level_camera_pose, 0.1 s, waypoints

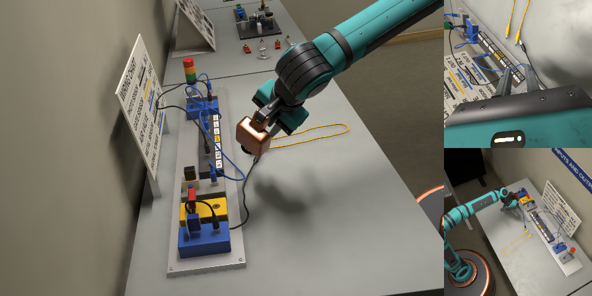R 32 496 917, -34 78 53, 62 61 -49, 26. Camera 627, -7 50 86, 99 14 0
R508624479466578553562561451026

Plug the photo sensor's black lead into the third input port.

R508625483474580553573553456029
